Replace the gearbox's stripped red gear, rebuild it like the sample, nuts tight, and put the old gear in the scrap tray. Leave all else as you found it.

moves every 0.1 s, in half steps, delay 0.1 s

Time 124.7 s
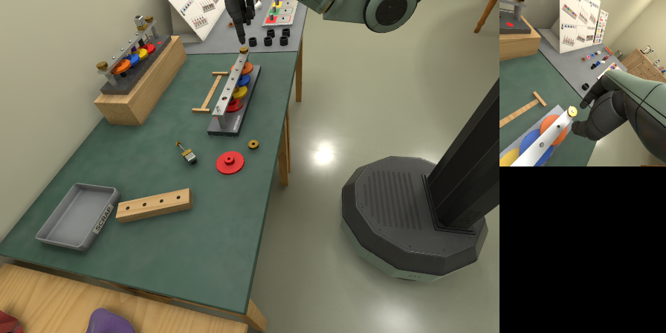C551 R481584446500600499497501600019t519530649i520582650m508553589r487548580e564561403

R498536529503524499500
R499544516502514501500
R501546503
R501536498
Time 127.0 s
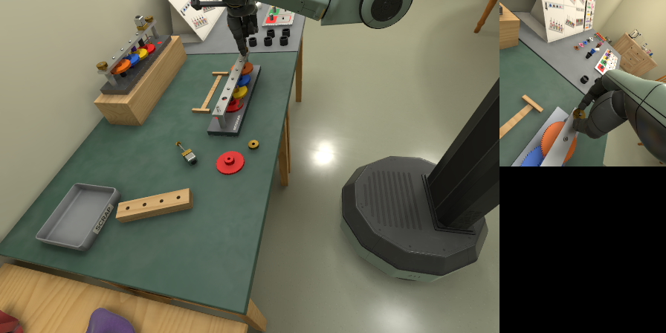C551 R480598451499600499512501599009t519536649i522575650m508552583r487549574e563559405

Rm500500496r500501497
R500498500500498500500
R500498500500494500500t504525492m500501497r500501497
hold
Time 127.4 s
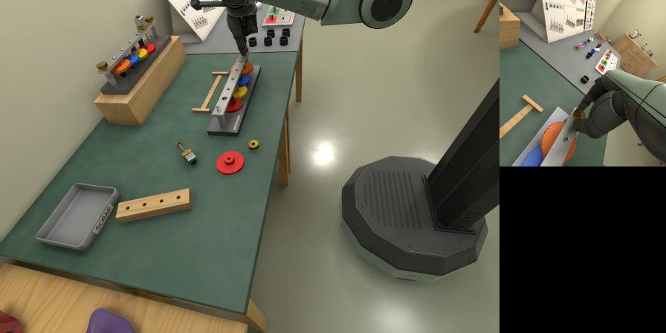C551 R480598451500600499511501599009t519536649i522575650m508552578r487549570e563559405

Rm500501498r500501498
hold
Rr499502499
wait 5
R500498500500498500500
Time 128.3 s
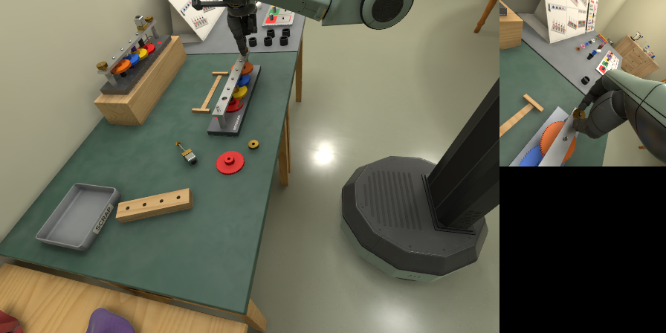C551 R480598451500600499509501600010t519536649i522575650m508554575r486552567e564560405

R500498500500494500500
Rt505525491
hold
hold
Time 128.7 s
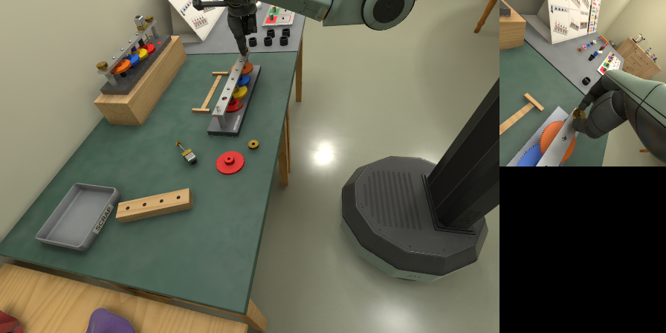C551 R480598451500600499507501600010t520536648i521575650m508554575r486552567e564560405

R497496501500498500500
R497496501500496500500
R499498502500496500500
hold
hold
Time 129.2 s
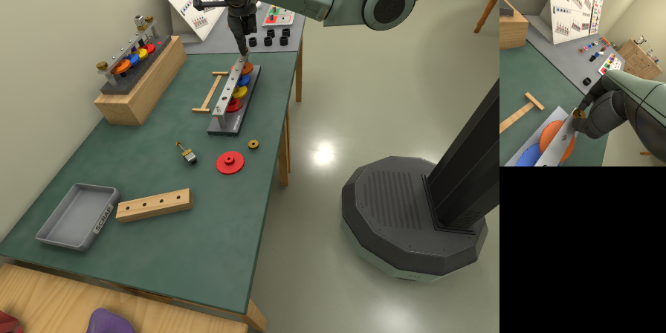C551 R480598451500600499504501600010t521536648i521575650m508554575r486552567e565561405

R497498501500466500500t503522493i503478492
R497498501500430500500t503520494i503480493
R500496500499422502500t502519495i503481494
R500498500499424502500t501518495i503483494
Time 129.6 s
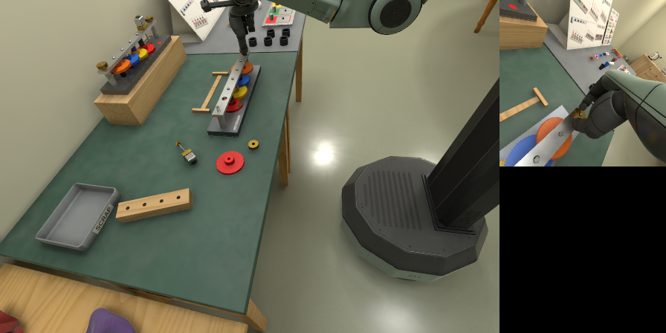C551 R480598452501600500478501598010t522536648i521575650m508554575r486552567e571564406

R498500499499426502500t500516496i502483495
R500498500499430502500i502484495
R500500500499430502500
R500500500499430502500
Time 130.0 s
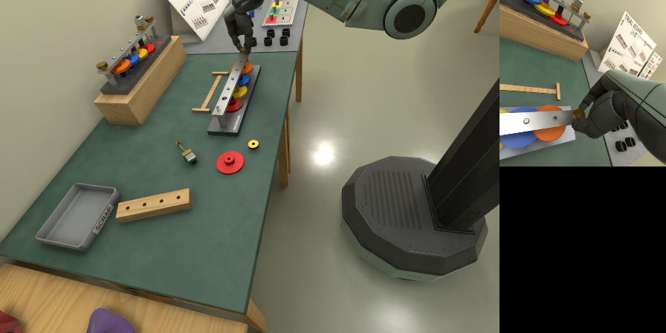C551 R480598452501600499429501570010t521535649i521575650m508554575r486552567e580569408

R502500501499432502500t501516495
R502500501498432499500i502485495
R500500500498430499500
R500500500497428501500t500515496
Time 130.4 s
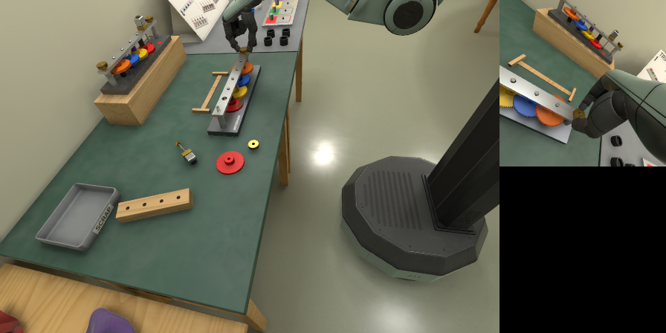C551 R480598452501600500403501524010t522536649i521576650m508554575r486552567e582569414

R502500501497428501500
R502500501498428499500
R502500501498426499500
R502500501498424499500
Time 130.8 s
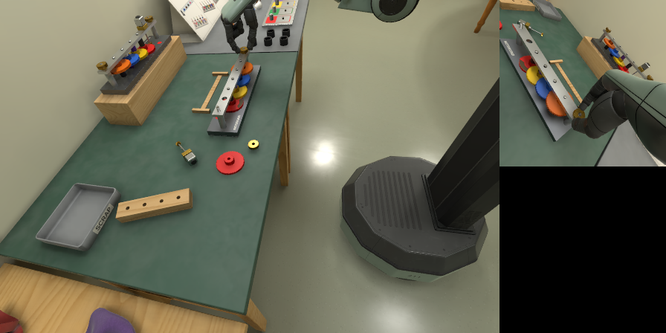C551 R479598452501600500405501468010t522536649i521576650m508554575r486552567e577564423

R503500499498424499500
R503500499499426497500
R503500499499426497500t499515496
R503500499499434497500
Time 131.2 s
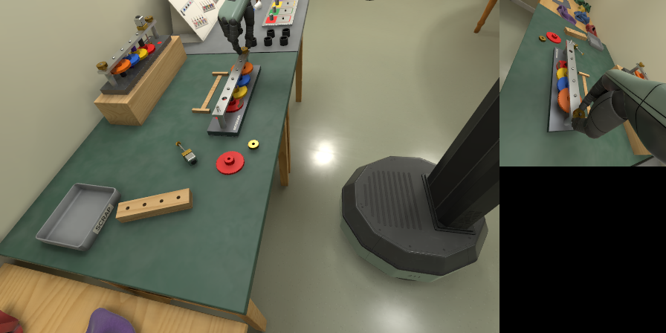C551 R479598452500600500438500421010t522536649i521576650m508554575r486552567e565553432

R502500501499444497500
R502500501499448497500
R500502500501450498500
R500502500501464498500
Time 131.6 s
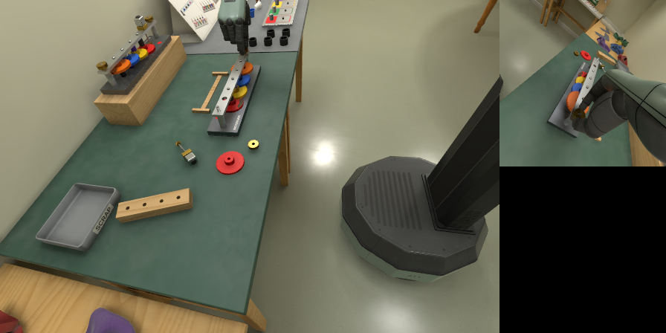C551 R479598452501600500480500402010t521536648i521576650m508554575r486552567e553538438

hold
hold
hold
R502500501500500500500t500509497i502489497
Rt500502500i500497500
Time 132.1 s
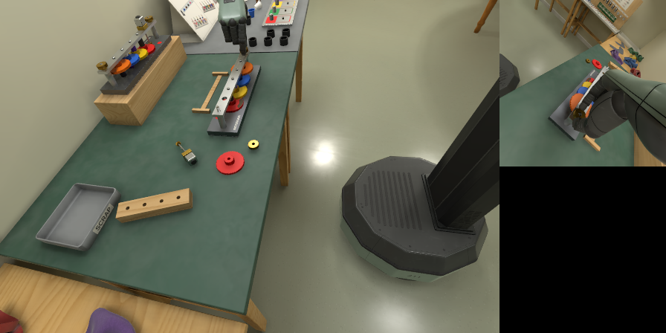C551 R479598452501600500496500400010t521536648i521576650m508554575r486552567e549531439

Rt500499500i500501500
hold
R500502500t500499500
Ri500500499
Rt501498500i500502500
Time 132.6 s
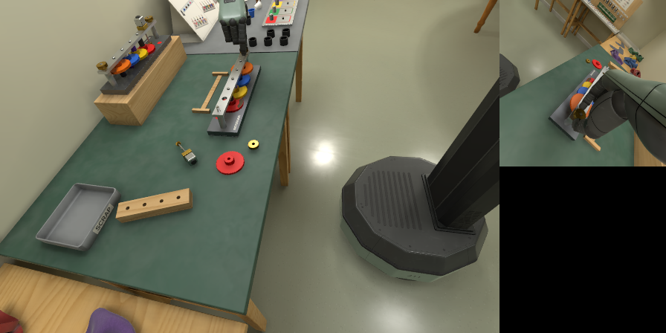C551 R479598452501600500496500400013t520534649i520578650m508554575r486552567e549532439

hold
R500500500500506500500t500499500
R500498500500526500500t499499500m500499505r500498504
R502500501500544500500m500499507r501497507
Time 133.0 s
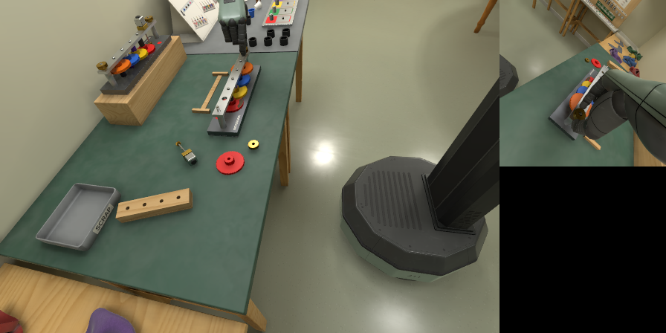C551 R479598452501600500491501400015t521533649i520580650m508554576r486552567e549532439

R502500501500552500500m500501508r501497509
R500500500500554500500m500500503r500499507
R501500498500560500500m500500503r500500504
R501502498500568500500m500500503
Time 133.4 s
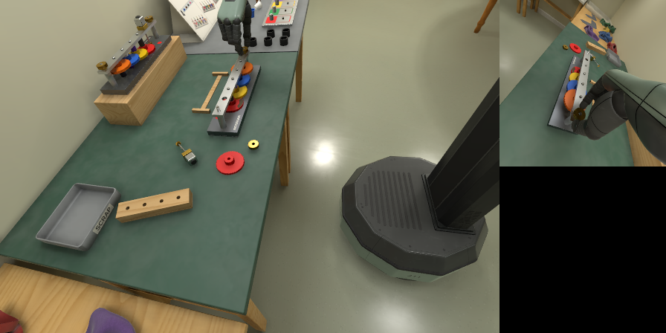C551 R479598452502600500452501412016t520532649i520581650m508553583r486549577e559546436

R501502498502572501500r500500501
R500502500502576501500t499500500m499500503r500500502
R498500499499578502500
R498500499502576501500m500500502
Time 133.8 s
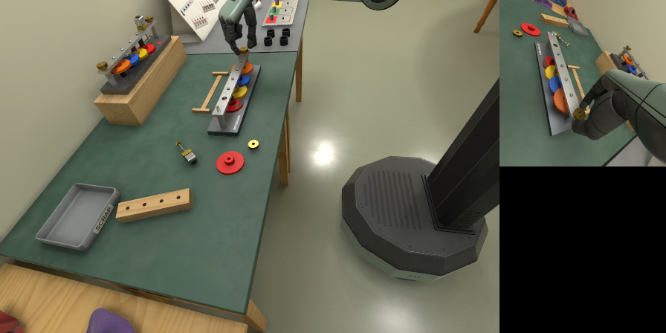C551 R479598452502600500412501452016t520532649i521581650m508553587r486549579e572559428

R501502498502574501500m500500502
R501502498502572501500m500500502
R501500498503570499500
R501500498503568499500
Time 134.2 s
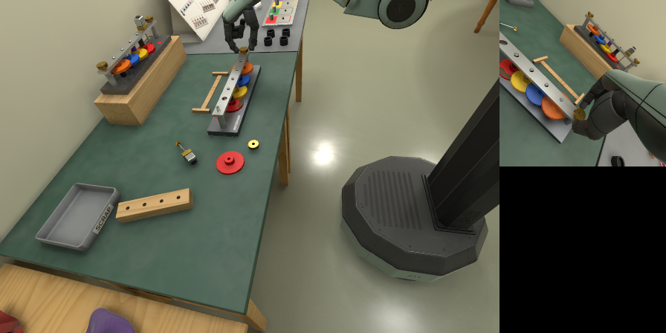C551 R480598452501600499400501507015t519532649i521581650m508553589r486549580e581568418

R500502500502568501500
R498502499503568499500
R498500499501568498500
R498500499501568498500
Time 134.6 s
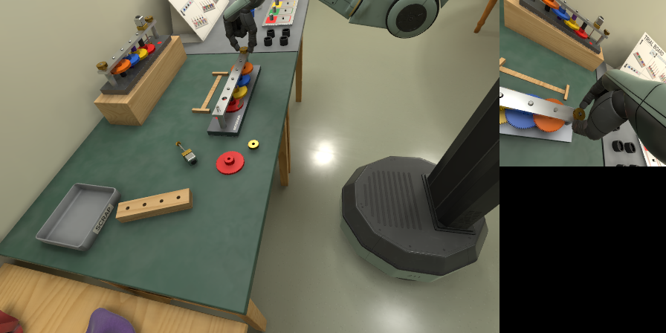C551 R480598452500600498418501557015t519532649i521581650m508553589r486549580e583570411

R498502499501570498500
R498500499502572497500
R498500499502574497500
R498500499502576497500
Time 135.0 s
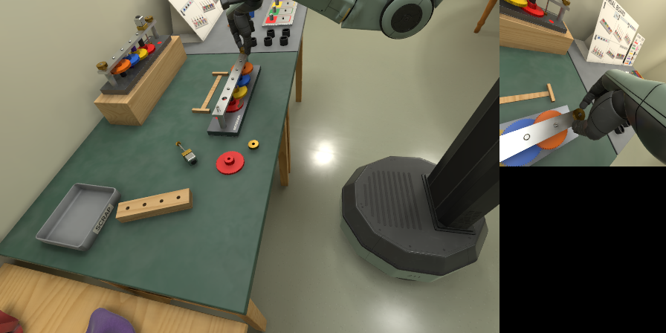C551 R480598452499600498460501592015t519532649i521581650m508553589r486549580e577568407

R498500499502578497500
R498500499501578498500
R498500499501578498500
R500498500499574497500
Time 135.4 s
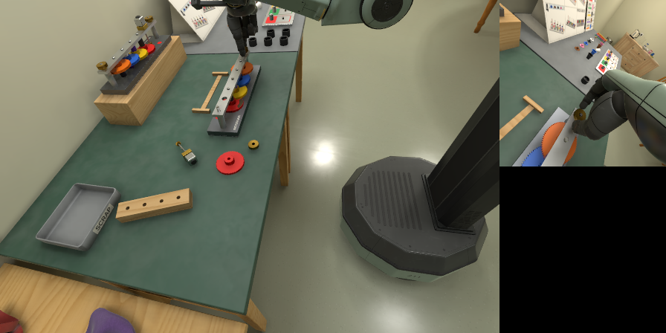C551 R480598451498600499519501598016t519532649i521581650m508553589r486549580e563560406

R500498500501548496500
hold
R501498498499502497500
hold
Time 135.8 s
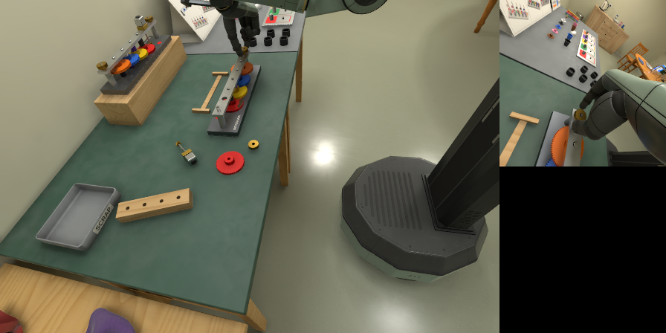C551 R480598451500600500546500589016t519532649i521581650m508553589r486549580e553551407

hold
Rt500502500i500498500
Rt500505500i500494500
Rt500505500
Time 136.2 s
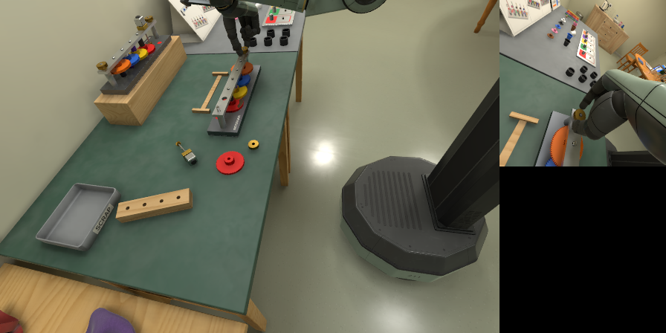C551 R480598451500600500546500589014t519533649i521580650m508553589r486549580e553550407

Rt501500500i500494500
Rt501504499i501495499
Rt501510497i502490497m500500497r500500498
Rt501516496i503486495m500500496r500500496
Rt501517495i502485495
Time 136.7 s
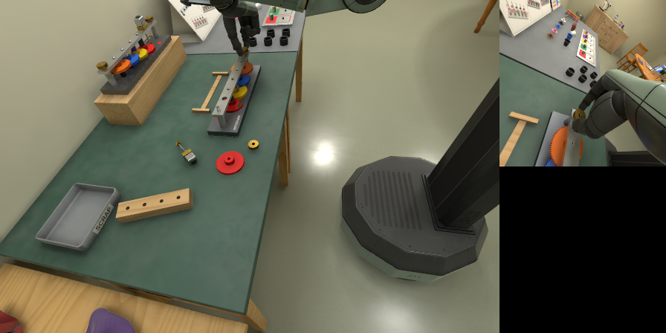C551 R480598451500600500546500589011t520534649i521576651m508553589r486549579e553550407

R500500500499496502500i502485495m500500496r500500497
R500500500499470502500m500500496r500500497
R500500500500438500500m500500496r500500497
R501500498500424500500m500500496r500501497
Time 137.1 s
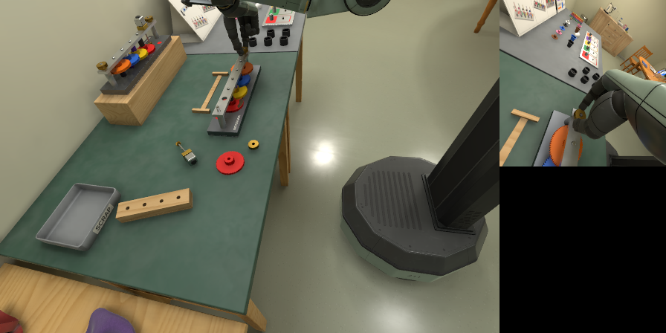C551 R480598451500600499537501593010t519535648i521576650m508553583r487549575e556553407

R501500498500422500500m500500496r500501497
R501500498499420502500
R502500501499422502500t501515496i502484495m500500497r500501497
R502500501499424502500
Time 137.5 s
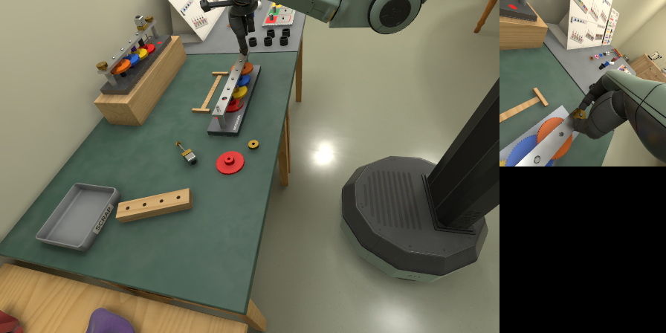C551 R480598451501600499478501598010t519536648i521576650m508553579r486550571e570564406

R502500501499426502500m500501498r500501497
R502500501499428502500
R502500501499430502500
R502500501499432502500
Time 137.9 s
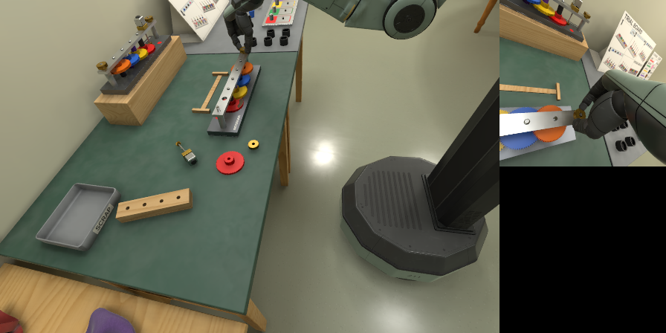C551 R480598452501600499429501570010t520535648i521576650m508554576r486551568e580569408

R502502501499432502500
R502502501497432501500
R501502503497432501500
R501502503497430501500
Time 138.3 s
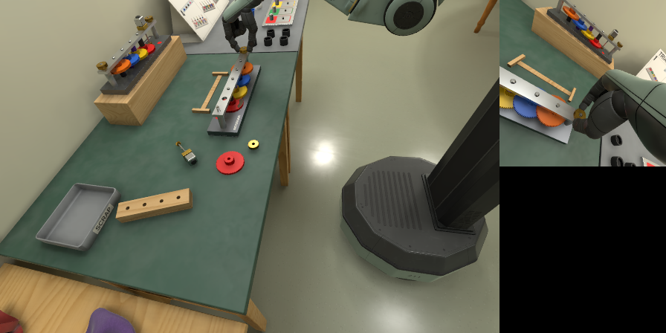C551 R480598452501600500403501525010t520536648i521576650m508554576r486551567e582569414

R502502501498428499500
R501502503498426499500
R501500503498424499500
R501500503498420499500
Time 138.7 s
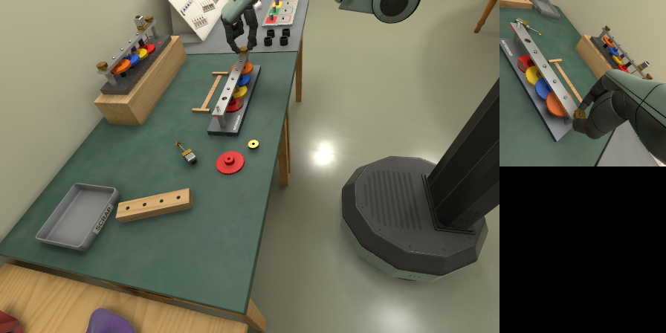C551 R479598452501600501404501470010t520535648i521576650m508554576r486551567e577564422

R501502503498422499500
R501502503497426498500
R501502503497428498500
R501502503498434499500
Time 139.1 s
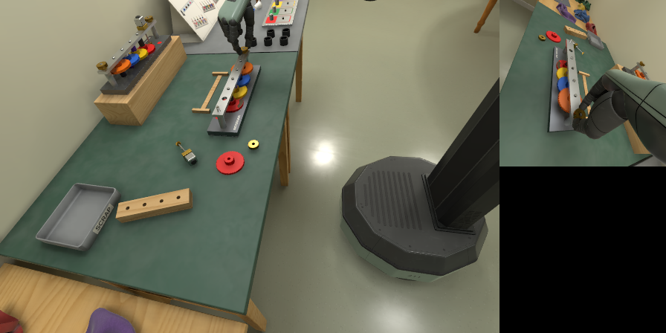C551 R479598452501600501437501422010t520535648i521576650m508554576r486551567e565553432

R501500503498442499500
R502500501498448499500
R501500503500450500500
R501500503501462498500
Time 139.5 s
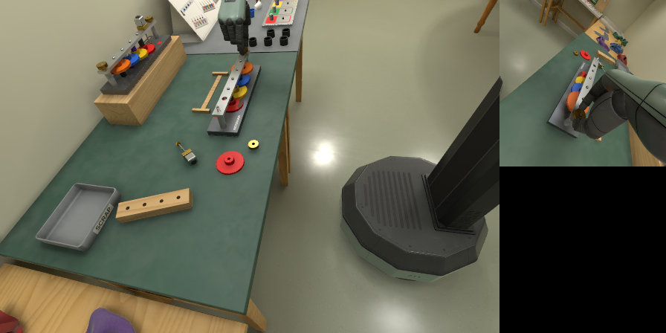C551 R479598451500600500479500402010t520536648i521576650m508554576r486551567e554539437

hold
hold
hold
Rt500510498i502488497
Rt500503499i500497499
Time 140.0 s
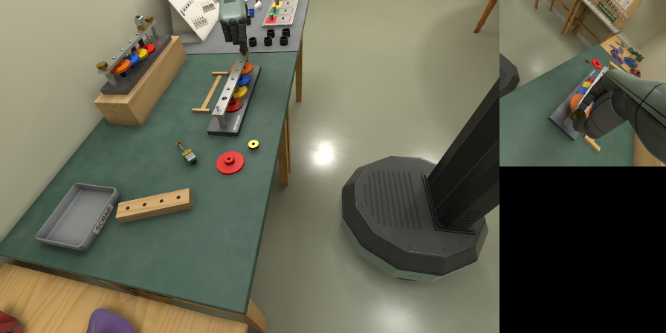C551 R479598451501600501495501400011t520536648i521576650m508554576r486551567e549532439

Rt500499500i500501500
hold
Rt500499500
Rt500499500i500500499
Rt500498500i500501500
R500500500
R500500500500504500500t500499500
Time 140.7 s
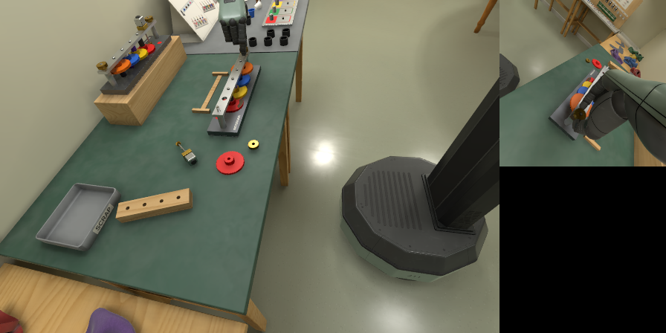C551 R479598452501600501495501400014t519533648i520580650m508554576r486551567e549532439

R500500500500524500500
R501500498500542500500
R501500498500550500500
R500500500499554502500m500500501r500500501
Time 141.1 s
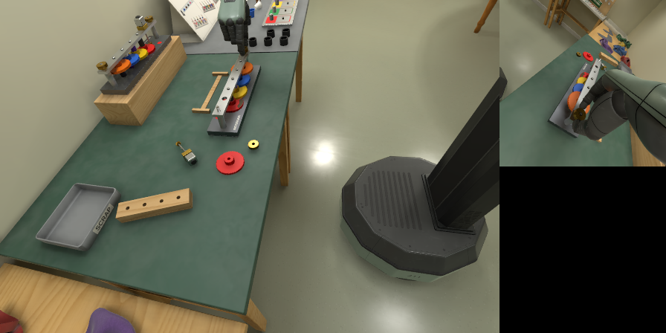C551 R479598452501600501473501404015t519533648i520580650m508554576r486551567e554539437

R500500500499562502500m500499506r500498505
R500502500500568500500m500500503r500498506
R500502500500572500500m500500502
R501500498502576501500m500500503r500500504
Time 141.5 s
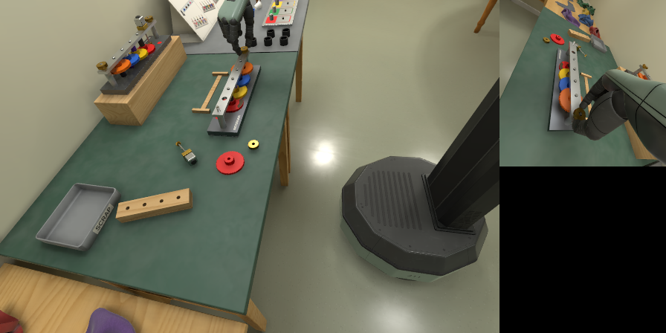C551 R479598452502600500431501428015t519533648i521580650m508553580r487549572e565553432

R501500498502578501500t500499500m500501505r500499505
R499502497502576501500m500499508
R498502499502574501500m500498505r500500503
R500500500500574500500m500499504
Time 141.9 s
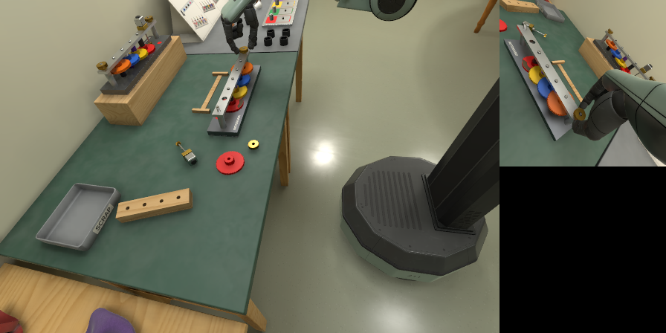C551 R479598452501600499402501479015t519532648i521580650m508553586r487548578e577564422

R500500500500572500500r500500502
R500502500503568499500m500501502
R498502499503568499500
R498502499503568499500
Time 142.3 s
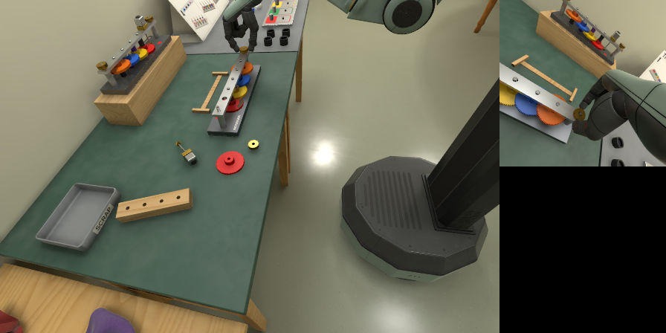C551 R480598452501600498406501533015t519532648i521580650m508552589r487548580e583569414

R499500497503568499500
R501500498503568499500
R500500500502570497500
R498500499502572497500
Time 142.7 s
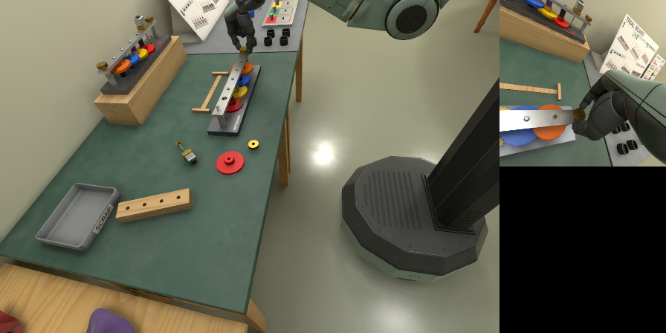C551 R480598452499600498436501577015t519532648i521580650m508553590r487548580e581570408

R497500498501572498500
R498502499501576498500
R498500499502578497500
R498498499501578496500
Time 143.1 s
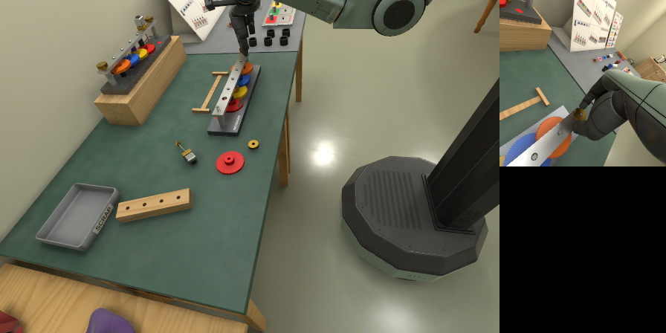C551 R480598452499600499488501599015t519532648i521580650m508553590r487548580e571565406

R498500499501578496500
R501500498502576497500
R501496498501548498500
R501494498499516497500
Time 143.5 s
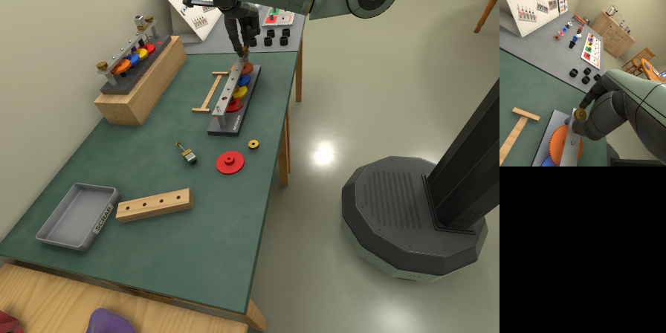C551 R480598451499600500544500590015t519532648i521580650m508553590r487548580e555553406

R503498499
hold
hold
Ri500497500
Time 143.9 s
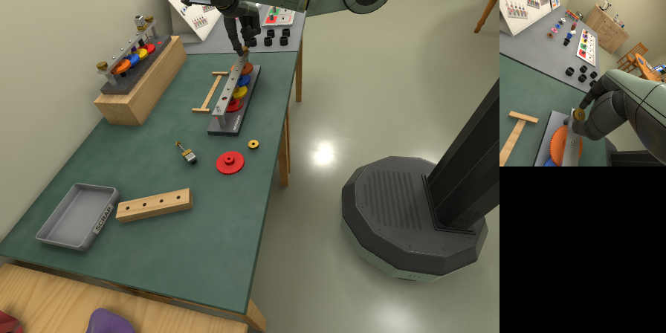C551 R480598451500600500546500589015t519532648i521580650m508553590r487548580e553551407

Rt500504501i500494500
Ri500494500
Rt500505500i500499499
Rt500505498i501493498m500500499r500500499
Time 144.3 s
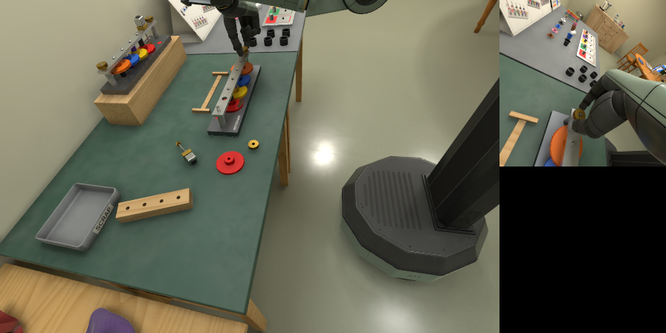C551 R480597451500600500546500589013t519533649i520577651m508553590r487548580e553551407

Rt501510497i502487497m500500496r500500497
R500500500500496500500t501515496i503482495r500500496
R500498500499470502500m500500496
R500500500499442502500t502516496i503483495m500500496r500500497
R501500498500428500500m500500496r500500497
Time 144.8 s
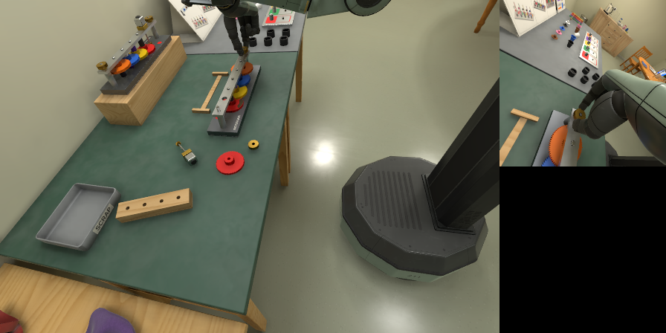C551 R480598451500600499537501593011t519535649i521576650m508553586r487548576e556553406

R501500498500422500500m500500496r500500497
R500500500499420502500t500515496m500500496r500501497
R500500500499424502500m500500496r500501497
R501500498501426503500
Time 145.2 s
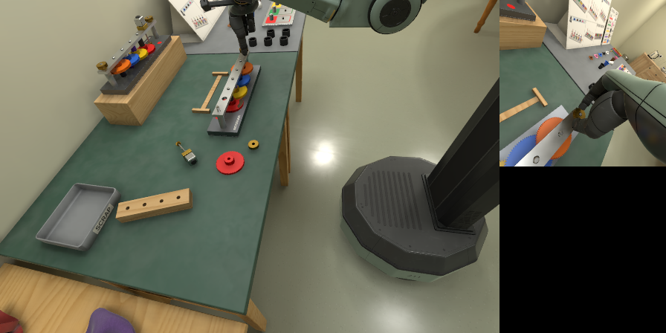C551 R480598452501600499479501598010t521535649i521576651m508553580r487549572e570564406

R501502498499426502500m500501497r500501497
R501500498499428502500
R501500498499432502500
R501500498497432501500r500502499
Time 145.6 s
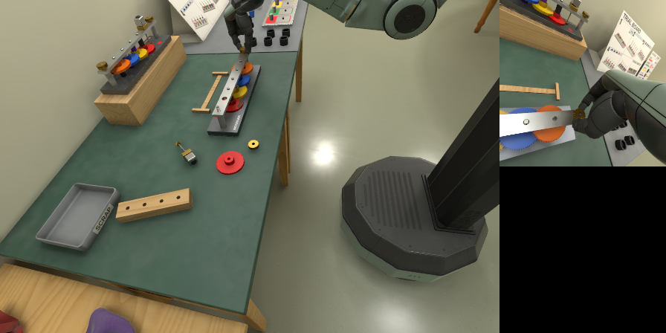C551 R480597452501600500430501571011t520535649i521576651m508554577r487550569e580569408

R501502498497432501500
R501502498497432501500
R503502499497432501500
R502502501498430499500
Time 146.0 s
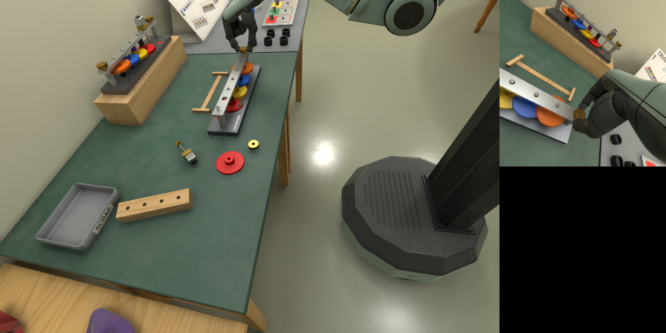C551 R480597452501600500403501526011t520535649i521576651m508554576r486552568e583569414

R502502501498428499500
R502500501497426498500
R502502501497424498500
R502502501497422498500
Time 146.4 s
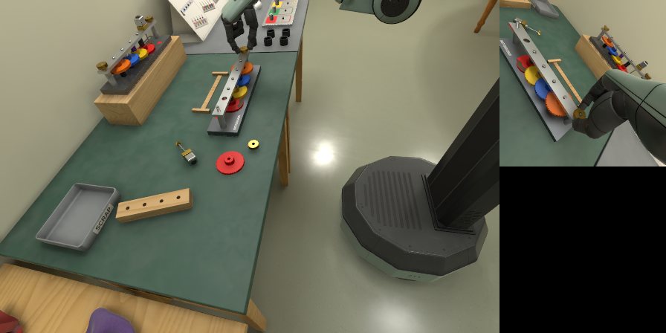C551 R479597452501600501404501471011t520535649i521576651m508554576r486552568e577565422

R502502501497422498500
R502502501498424499500
R502500501498426499500
R502500501499434497500
